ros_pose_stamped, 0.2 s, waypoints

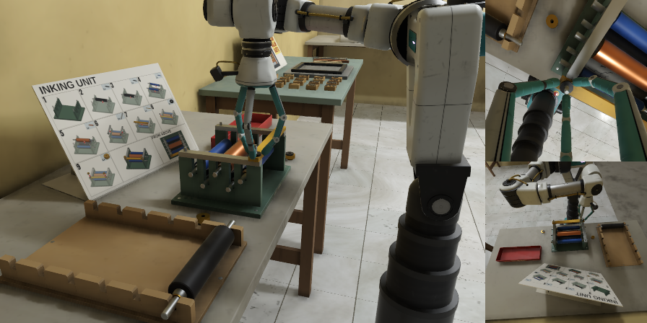R 376 6 144, 0 0 -100, -6 -100 0, 25, tips 0 -19 199, 17 10 199, -16 10 199. Camera 179 836 457, 24 -90 -37, -97 -26 0
pose: {position: {x: 0.3756, y: 0.0056, z: 0.1444}, orientation: {x: -0.999, y: 0.032, z: -0.001, w: 0.000}}
gripper: {position: 0.0252}
thumb: {thumb_x: 0.0000, thumb_y: -0.0188, thumb_z: 0.1994}
index: {index_x: 0.0166, index_y: 0.0097, index_z: 0.1994}
middle: {middle_x: -0.0164, middle_y: 0.0097, middle_z: 0.1994}

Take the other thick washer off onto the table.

pose: {position: {x: 0.3756, y: 0.0044, z: 0.1446}, orientation: {x: -0.999, y: 0.032, z: -0.001, w: 0.000}}
gripper: {position: 0.0170}
thumb: {thumb_x: 0.0000, thumb_y: -0.0138, thumb_z: 0.1994}
index: {index_x: 0.0126, index_y: 0.0077, index_z: 0.1994}
middle: {middle_x: -0.0124, middle_y: 0.0077, middle_z: 0.1994}
